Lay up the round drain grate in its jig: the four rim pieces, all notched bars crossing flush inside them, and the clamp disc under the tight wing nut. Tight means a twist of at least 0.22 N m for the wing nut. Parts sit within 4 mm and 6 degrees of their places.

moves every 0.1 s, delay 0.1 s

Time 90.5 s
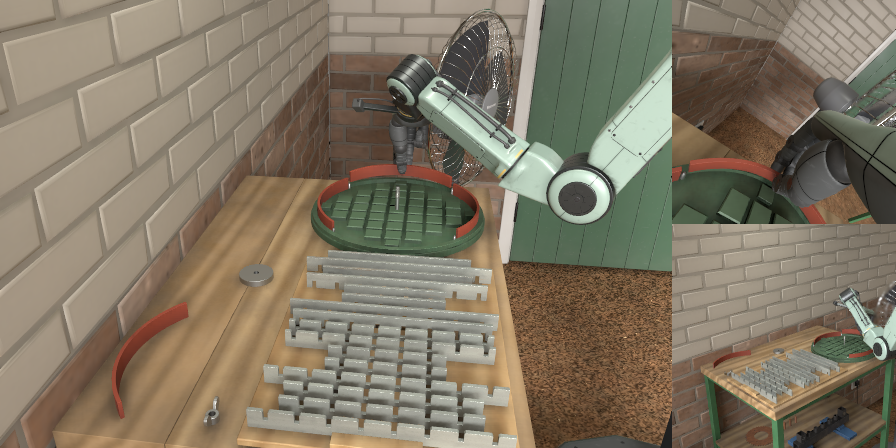C527 R533614557501599514520486597000t519547648i531564650m508565650r486552567e599597481

hold
R501500500
R501500499500500499500
R501500499
R500500499
R500501499499501499500
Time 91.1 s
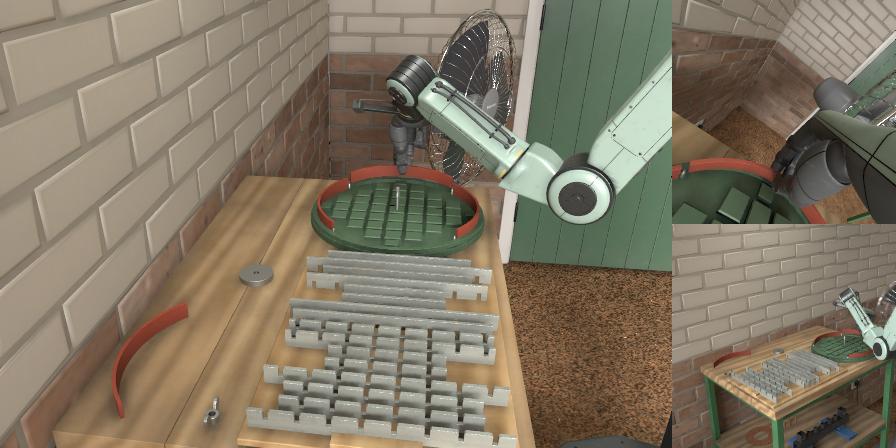C527 R534614557502599514520486597000t519547648i531564650m508565650r486552567e599597481

hold
hold
hold
hold
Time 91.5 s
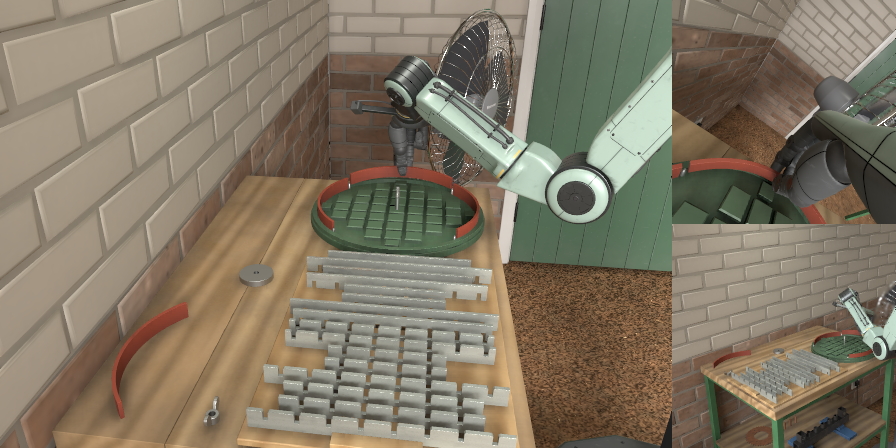C527 R534615556503599513521487597000t519547648i531564650m508565650r486552567e598597481

hold
R501500500
R501501500
R501501500t502518493m499493496
R500501500
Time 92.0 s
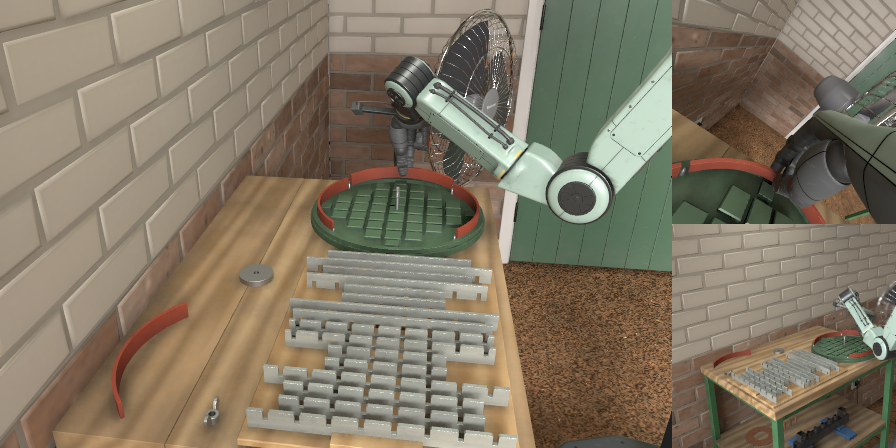C527 R534615556503599513521487597000t519547648i531564650m508565650r486552567e599597481

R500502500
R500502500
R500502500
R500502500
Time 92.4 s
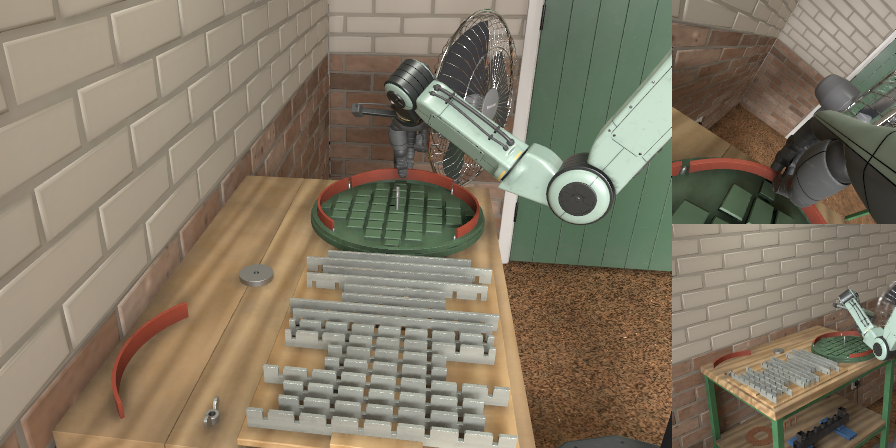C527 R534616557503599513521487597000t519547648i531564650m508565650r486552567e599597481

hold
R499501500
R499502500
hold
